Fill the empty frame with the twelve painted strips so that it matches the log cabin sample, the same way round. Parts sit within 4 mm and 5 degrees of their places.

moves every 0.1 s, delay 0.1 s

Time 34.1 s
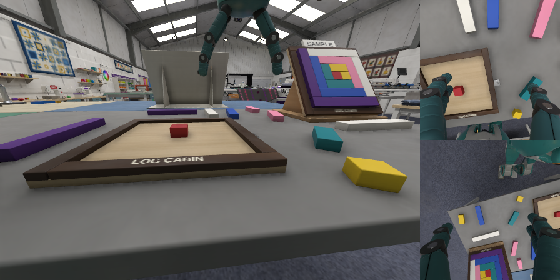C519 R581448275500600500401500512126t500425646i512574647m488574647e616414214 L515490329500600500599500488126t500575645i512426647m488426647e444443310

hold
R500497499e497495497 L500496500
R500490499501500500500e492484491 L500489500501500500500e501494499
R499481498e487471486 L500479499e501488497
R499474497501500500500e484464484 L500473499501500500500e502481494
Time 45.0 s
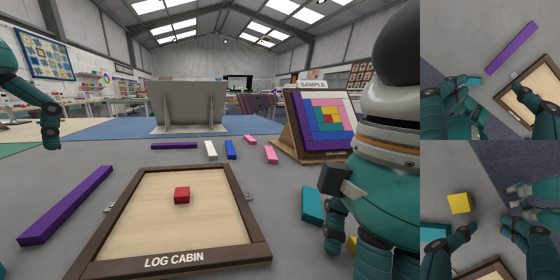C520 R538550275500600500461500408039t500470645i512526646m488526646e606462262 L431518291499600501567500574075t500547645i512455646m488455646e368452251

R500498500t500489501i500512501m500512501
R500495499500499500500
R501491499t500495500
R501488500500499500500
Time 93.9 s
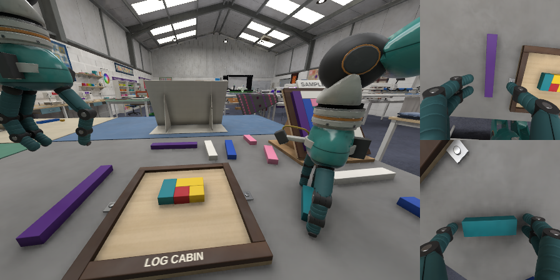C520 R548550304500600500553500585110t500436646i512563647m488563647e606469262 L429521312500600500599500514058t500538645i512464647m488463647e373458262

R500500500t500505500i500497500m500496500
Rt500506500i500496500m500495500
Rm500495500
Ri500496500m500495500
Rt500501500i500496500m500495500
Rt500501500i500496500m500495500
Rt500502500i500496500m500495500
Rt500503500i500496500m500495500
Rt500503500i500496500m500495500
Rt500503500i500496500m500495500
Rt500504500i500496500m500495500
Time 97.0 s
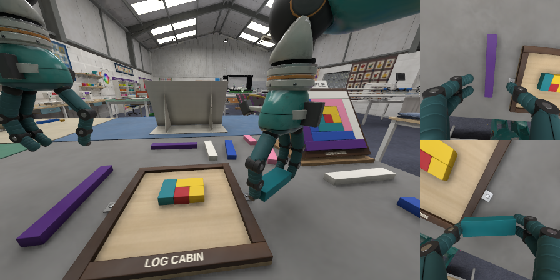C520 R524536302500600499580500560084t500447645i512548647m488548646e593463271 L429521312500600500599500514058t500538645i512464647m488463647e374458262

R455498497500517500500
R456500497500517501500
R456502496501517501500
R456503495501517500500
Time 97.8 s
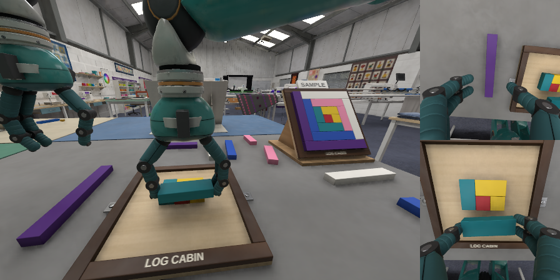C520 R488539299500600500599500515084t500447645i512548647m488548646e561466280 L429521312500600500599500514058t500538645i512464647m488463647e374458262

R497509500
R500505499
hold
hold
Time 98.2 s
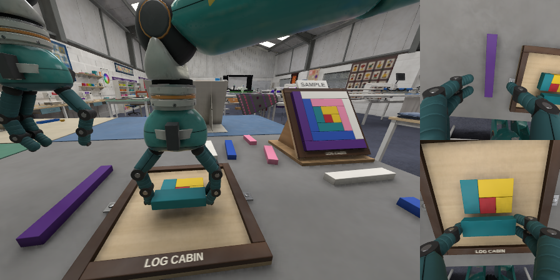C520 R487542299499600499599501511084t500447645i512548647m488548646e558469281 L429521312500600500599500514058t500538645i512464647m488463647e373458262

hold
R500501501
R500503501
R500504500e498498500
R499504500
R499503500500501500500
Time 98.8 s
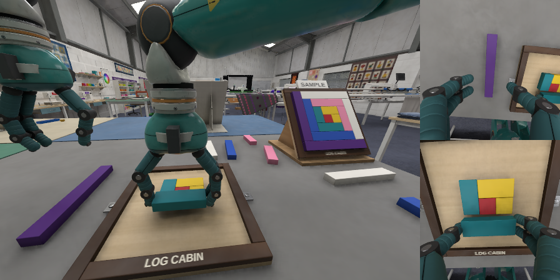C520 R487543299499600499599501511084t500447645i512548647m488548646e558469281 L429521312500600500599500514058t500538645i512464647m488463647e373458262

R500504499
R500504500
R500505500
R500505500
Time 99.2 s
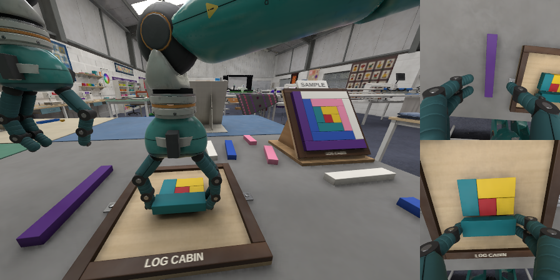C520 R487545299499600499599501510084t500447645i512548647m488548646e557469281 L429521312500600500599500514058t500538645i512464647m488463647e374458262

R500505501
R500504501
hold
hold
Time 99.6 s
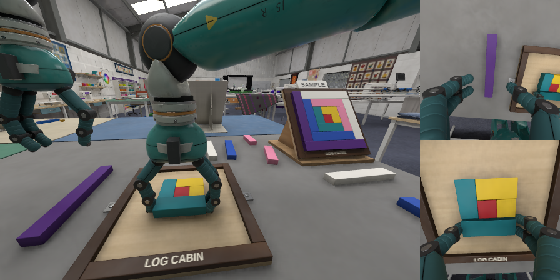C520 R487547299499600499599501510084t500447645i512548647m488548646e557470281 L429521312500600500599500514058t500538645i512464647m488463647e374458262

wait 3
R500500501
hold
R500501500
R500502500
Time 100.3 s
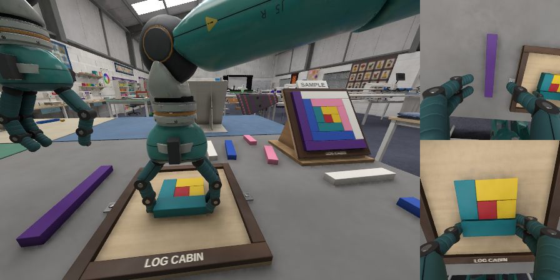C520 R487547300499600499599501510084t500447645i512548647m488548646e557471281 L429521312500600500599500514058t500538645i512464647m488463647e374458262

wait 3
Rt500507500i500495500m500494500
Rt500501500i500500501m500500501
Rt500498500i500502500m500502500
Rt500497500i500503500m500503500
Rt500496500i500504500m500503500
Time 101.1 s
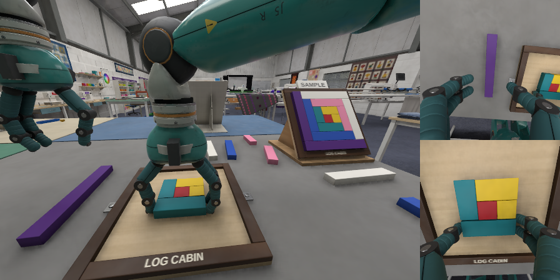C520 R487548300499600500599501510088t500445645i512550647m488550647e557471281 L429521312500600500599500514058t500538645i512464647m488463647e374458262

Rt500493500i500508500m500508500
Rt500492500i500511500m500511500
Rt500495500i500512499
Ri500506499
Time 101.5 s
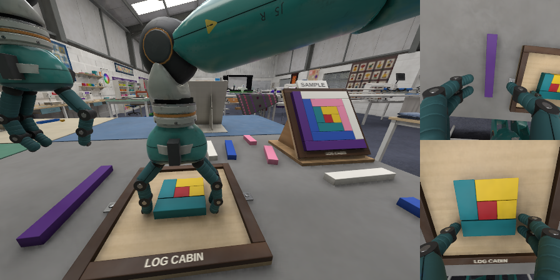C520 R487548300499600499599501510104t500438645i512559647m488559647e557471281 L429521312500600500599500514058t500538645i512464647m488463647e374458262

Ri500501500
Ri500499500
hold
hold
hold
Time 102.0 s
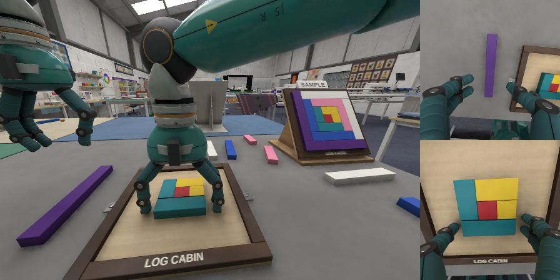C520 R487548300499600499599501510108t500437645i512562647m488562647e557471281 L429521312500600500599500514058t500538645i512464647m488463647e374458262

R500498500
R500495500
R499491500
R499488500
R500487500
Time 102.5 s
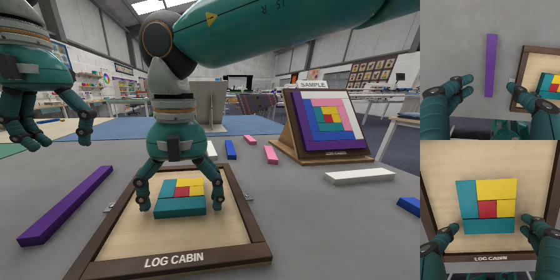C520 R486545300499600499599501510108t500437645i512562647m488562647e557470281 L429521312500600500599500514058t500538645i512464647m488463647e374458262

R500489500
R500493500
hold
hold
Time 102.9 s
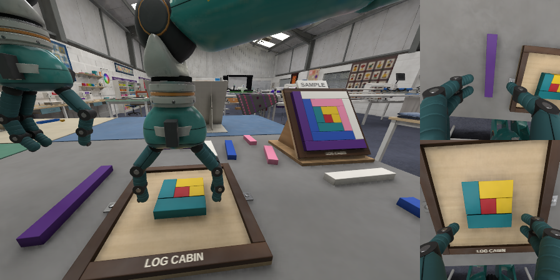C520 R486541300499600499599501510108t500437645i512562647m488562647e557467281 L429521312500600500599500514058t500538645i512464647m488463647e373458262

hold
R502498500t500492500i500508500m500509500
R505497500t500489500i500511500m500511500
R508494499i500510500m500511500
R511492499500501500500t500495500i500505500m500505500
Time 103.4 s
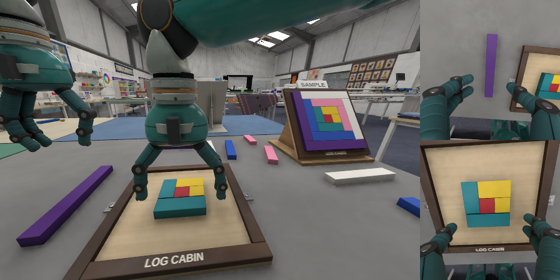C520 R487540300499600500599501510122t500430645i512569647m488569647e558466280 L429521312500600500599500514058t500538645i512464647m488463647e374458262

R515490499500505500500
R519491498500509500500
R526493498500512500500
R531495498500515500500
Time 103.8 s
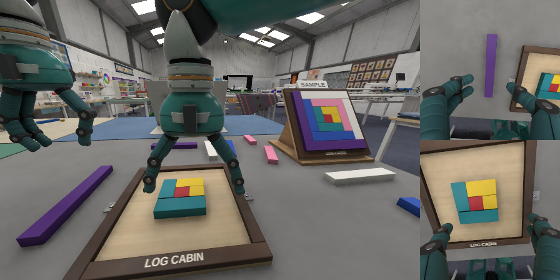C520 R494536299499600500600501503126t500425645i512574647m488574647e565464280 L429521312500600500599499514058t500538645i512464647m488463647e374458262

R537496497500517499500
R540497497499518499500
R541498497499518500500
R541498496500517500500
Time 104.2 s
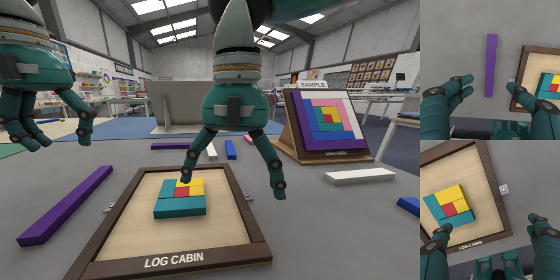C520 R509534298500600500598500478126t500425645i512574647m488574647e580461276 L429521312500600500599499514058t500538645i512464647m488463647e373458262

R542498497500517500500
R541499497499517500500
R541499497499518499500
R541498497500518499500e530492479
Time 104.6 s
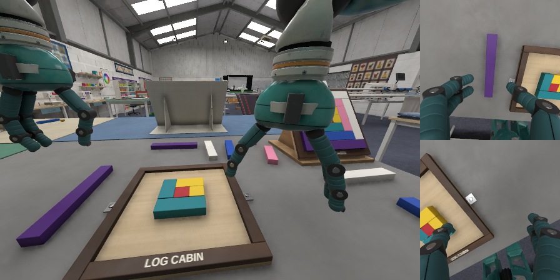C520 R528534296499600500588501453126t500425645i512574647m488574647e596460268 L429521312501600500599499514058t500538645i512464647m488463647e373458262

R541499496500517500500
R540499496500517500500
R541499496500518500500
R542499497499518499500
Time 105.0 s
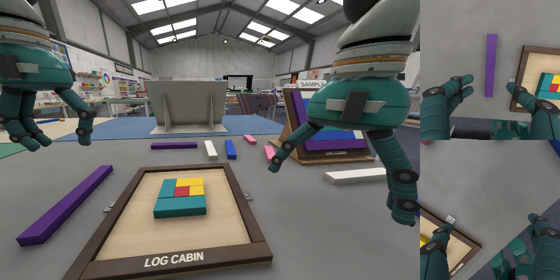C520 R546533294499600501573501431126t500425645i512574647m488574647e610457258 L429521312500600500599499514058t500538645i512464647m488463647e373458262

R541500497499517499500
R540502497500517500500
R540503497500518500500e518496473
R541503498500518500500
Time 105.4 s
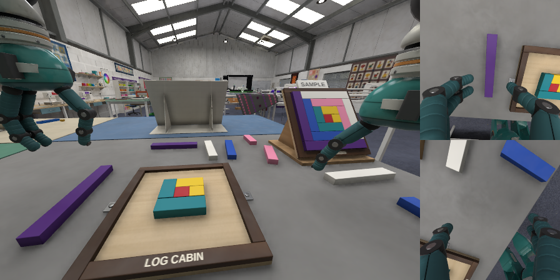C520 R564533293499600500552501414126t500425645i512574647m488574647e620456246 L429521312500600500599499514058t500538645i512464647m488463647e373458262

R541503498500517500500
R541504498500517499500
R538504498500517499500
R533507498500516500500
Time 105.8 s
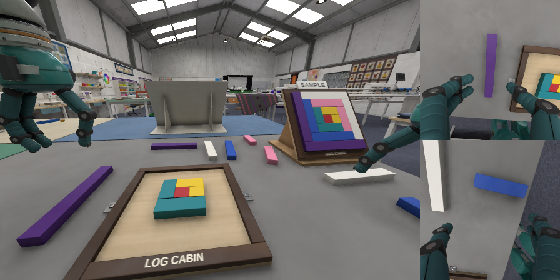C520 R582535292500600500527501404126t500425645i512574647m488574647e626456235 L429522312500600500599500514058t500538645i512464647m488463647e374459262

R526511498500514500500
R520513498500510500500
R515513498500506500500
R511511499500503500500
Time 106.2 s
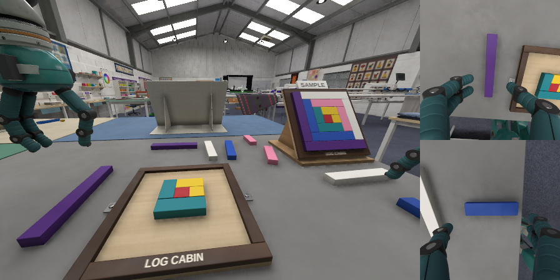C520 R594539291499600500506500400126t500425645i512574647m488574647e629457229 L429521312500600500599500514058t500538645i512464647m488463647e374459262

R507507499
R504504500
R502502500
hold
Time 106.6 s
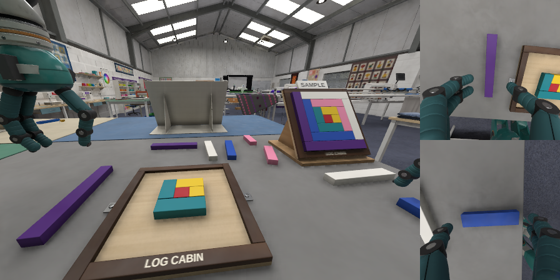C520 R598542290499600500504500400126t500425645i512574647m488574647e630458228 L429521312500600500599500514058t500538645i512464647m488463647e374458262

hold
hold
R500502500
R500504499
R500505499
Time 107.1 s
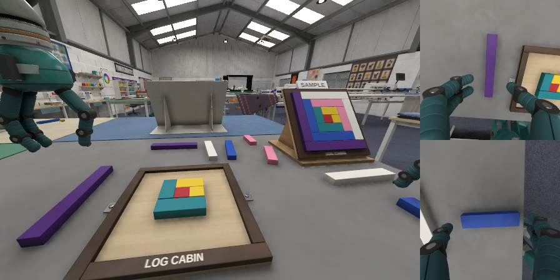C520 R598543290499600500504500400126t500425645i512574647m488574647e630458228 L429521312500600500599500514058t500538645i512464647m488463647e374458262

R500505499
R500506500
R500506500
R499505500
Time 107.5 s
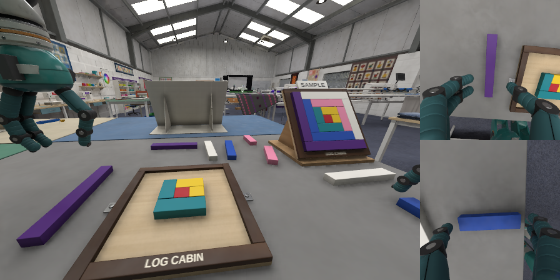C520 R598546290499600500504500400126t500425645i512574647m488574647e630459228 L429521312500600500599500514058t500538645i512464647m488463647e374459262

R499505500e499498503
R499505499
R500505500
R500504501
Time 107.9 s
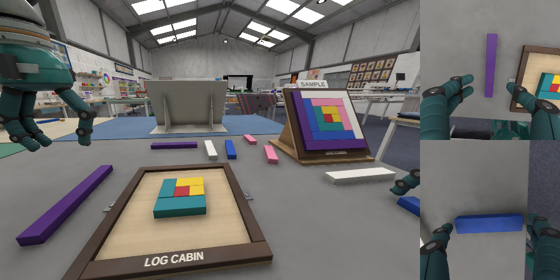C520 R597547290499600500504500400126t500425645i512574647m488574647e630459229 L429521312500600500599500514058t500538645i512464647m488463647e373458262

R500505500
R500504500
hold
hold
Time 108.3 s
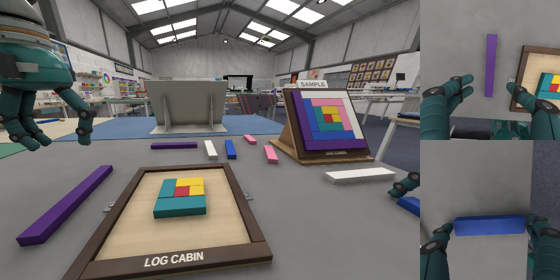C520 R597549290499600500504500400126t500425645i512574647m488574647e629459230 L429521312500600500599500514058t500538645i512464647m488463647e373458262

hold
Rt500506500i500495500m500495500
hold
Rt500505500i500495500
Rt500504500i500496500m500496500
Ri500496500m500496500
Rt500503500i500496500m500496500
Rt500499500i500499500m500501500
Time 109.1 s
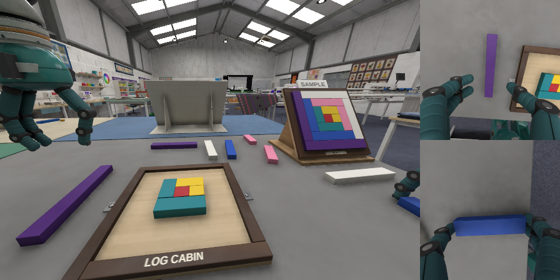C520 R598549290499600500504500400117t500432645i512566647m488567647e629459230 L429521312500600500599500514058t500538645i512464647m488463647e373458262

Rt500504502i500497501m500498501
Rt500510503i500494502m500494502
Rt500513503i500492502m500491502
Ri500492502
Ri500490502m500491502
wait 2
R500498500
R500495500
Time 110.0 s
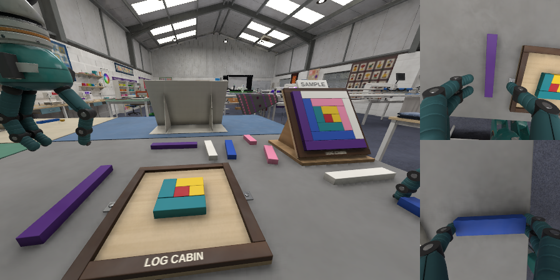C520 R598549290499600501504501400115t500434646i512566647m488566647e630459230 L429521312500600500599500514058t500538645i512464647m488463647e373458262

R500490500
R499485500
R496480501
R492478501
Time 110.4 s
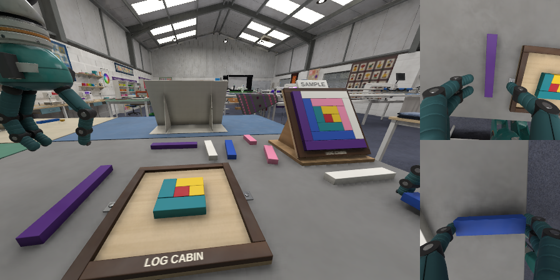C520 R597545290499600500504500400115t500434646i512566647m488566647e630458228 L429521312500600500599500514058t500538645i512464647m488463647e373458262

R481482502
R469487503
R460492505
R455494507500499500500
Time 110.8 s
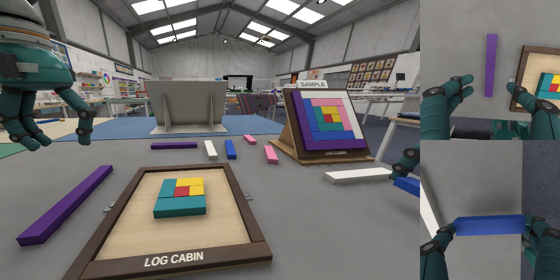C520 R589537291499600500504500400115t500434646i512566647m488566647e628456231 L429521312500600500599500514058t500538645i512464647m488463647e373458262

R453497507e483500531
R453498506500499500500
R453498506
R452498507
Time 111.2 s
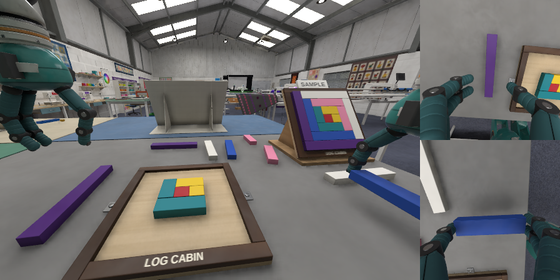C520 R569536294500600500505500400115t500434646i512566647m488566647e621456244 L429521312500600500599500514058t500538645i512464647m488463647e373458262

R452498508500499500500
R453498509e469500531
R453499509
R453500508
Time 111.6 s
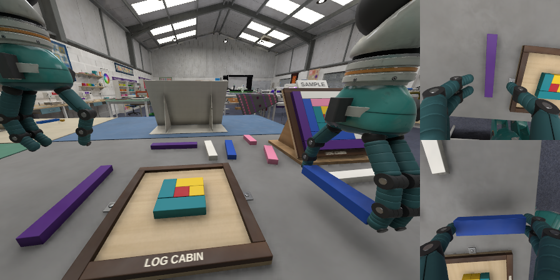C520 R548535297500600500506500400115t500434646i512566647m488566647e609458258 L429521312500600500599500514058t500538645i512464647m488463647e373458262

R452501507500499501500
R452499507
R453499507
R453500507500499500500
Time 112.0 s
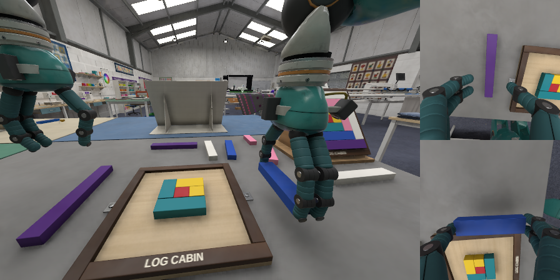C520 R527535301500600500507500400115t500434646i512566647m488566647e593460270 L429521312500600500599500514058t500538645i512464647m488463647e374458262

R453501506
R453500505501499500500
R453500506e456500511
R453500507
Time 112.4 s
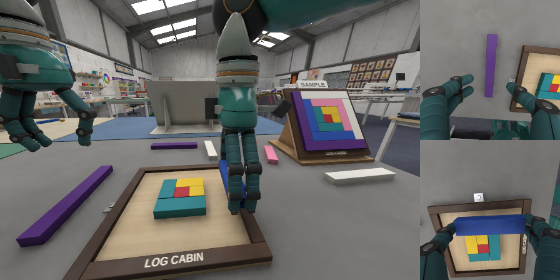C520 R506535304500600500508500400115t500434646i512566647m488566647e575462278 L429521312500600500599500514058t500538645i512464647m488463647e374458262

R454500508500499501500
R455501509
R457503508
R461504507501499500500
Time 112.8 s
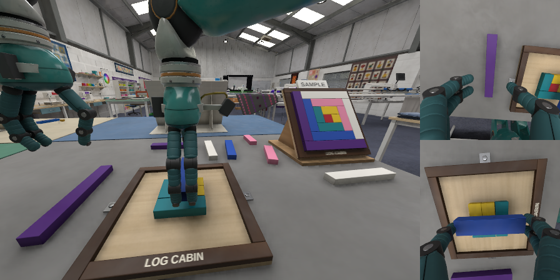C520 R486535307500600500509500400115t500434646i512566647m488566647e554463280 L429521312500600500599500514058t500538645i512464647m488463647e374458262

R467505505
R474506504
R484509502
R492512501
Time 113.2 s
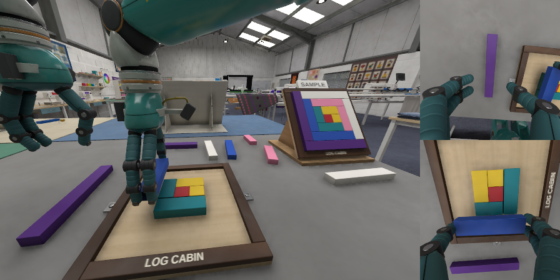C520 R471537310500600500510500400115t500434646i512566647m488566647e538467279 L429521312500600500599500514058t500538645i512464647m488463647e374458262

R497510500
R499506500
R500503500
hold
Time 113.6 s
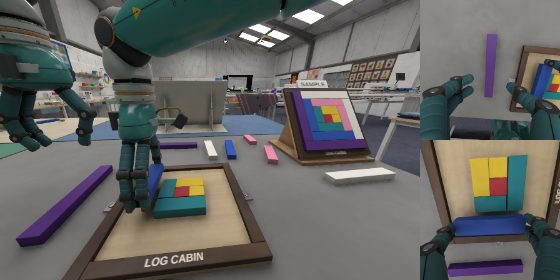C520 R469541310500600500510501400115t500434646i512566647m488566647e535469278 L429521312500600500599500514058t500538645i512464647m488463647e373458262

hold
hold
R500502499
R500503498
R501504497
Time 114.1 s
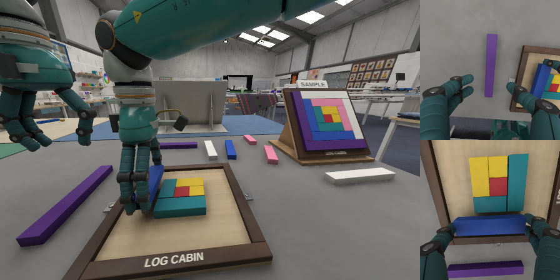C520 R469542310500600501510501400115t500434646i512566647m488566647e536470278 L429521312500600500599500514058t500538645i512464647m488463647e373458262

R501504498
R500504499
R500504500
R500505500
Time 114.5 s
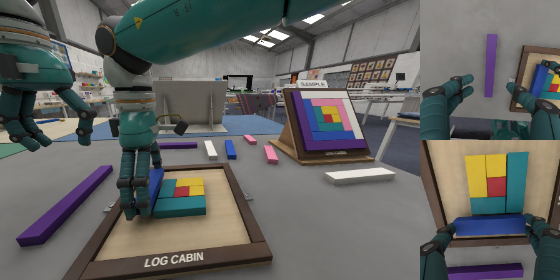C520 R469544309499600501510501400115t500434646i512566647m488566647e536470278 L429521312500600500599500514058t500538645i512464647m488463647e373458262

R500505500
R500504500
R500504500
hold
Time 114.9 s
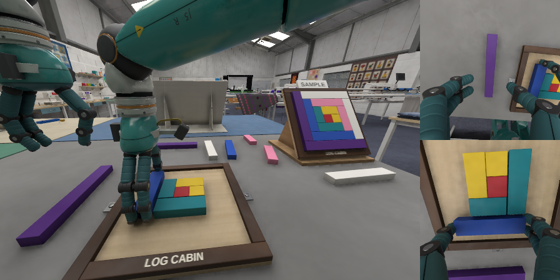C520 R469546309500600501510501400115t500434646i512566647m488566647e536472278 L429521312500600500599500514058t500538645i512464647m488463647e373458262

hold
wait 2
R501500501
R502500501
R503501501
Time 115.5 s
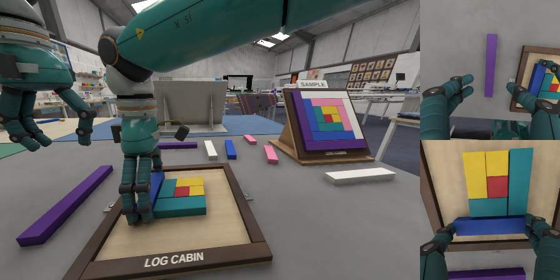C520 R469547309500600501510501400115t500434646i512566647m488566647e536472278 L429521312500600500599500514058t500538645i512464647m488463647e373458262

Rt500510501i500489502
R501502500
R500502500
hold
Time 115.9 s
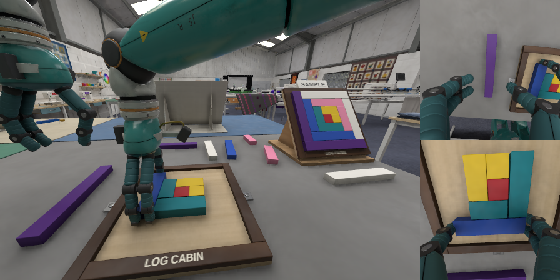C520 R470547309500600501510501400115t500433646i512565647m488565647e536472279 L429521312500600500599500514058t500538645i512464647m488463647e373458262

hold
Rt500508502i500492502m500494501
Rt500503501i500497501m500498501
Rt500499500i500501500m500501500
Rt500498500i500502500m500502500
Rt500497500i500503500m500503500
Rt500496500i500504500m500504500
Rt500494500i500506500m500505500
Rm500504500
hold
